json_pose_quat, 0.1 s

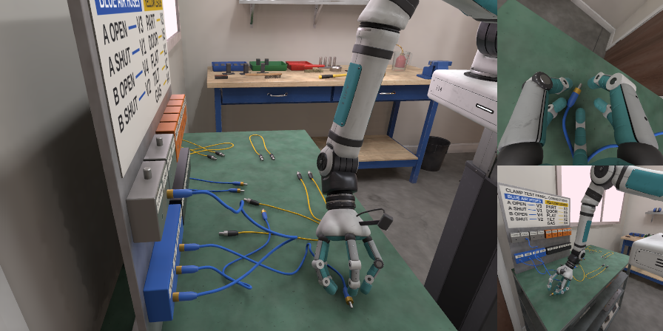R 469 339 30, -1 67 -74, 95 -22 -21, 49, tips 0 -33 146, 31 -10 146, 19 27 147, -18 26 146, -30 -10 146. Base. Camera 662 797 520, 0 -90 -45, -100 -1 1
{"arm": {"position": [0.469, 0.339, 0.030], "rotation": [0.292, -0.753, -0.551, -0.208], "gripper": 0.049, "thumb": [0.000, -0.033, 0.146], "index": [0.031, -0.010, 0.146], "middle": [0.019, 0.027, 0.147], "ring": [-0.018, 0.026, 0.146], "little": [-0.030, -0.010, 0.146]}, "base": [0.000, 0.000, 0.000]}

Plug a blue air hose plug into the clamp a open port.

{"arm": {"position": [0.469, 0.340, 0.030], "rotation": [0.293, -0.753, -0.551, -0.209], "gripper": 0.051, "ring": [-0.020, 0.027, 0.146], "little": [-0.032, -0.010, 0.146]}}
